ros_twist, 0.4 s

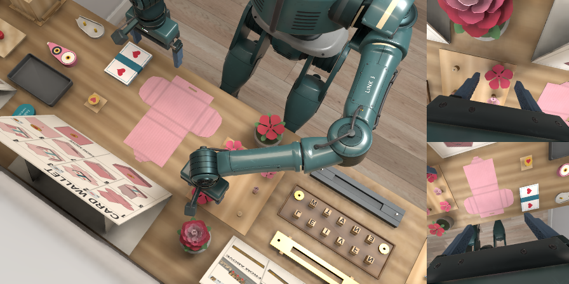R 367 -198 251, 0 0 -100, 0 -100 0, 110. L 548 63 55, 0 0 -100, -1 -100 0, 76. Base. Camera 769 217 1120, -30 -19 -94, -56 83 2

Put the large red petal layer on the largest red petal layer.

right_twist: {linear: {x: 0.000, y: 0.000, z: 0.000}, angular: {x: 0.00, y: 0.00, z: 0.00}}
right_gripper: {position: 0.110}
left_twist: {linear: {x: -0.001, y: -0.002, z: -0.018}, angular: {x: 0.00, y: 0.00, z: 0.00}}
left_gripper: {position: 0.077}
cmd_vel: {linear: {x: 0.000, y: 0.000}, angular: {z: 0.000}}
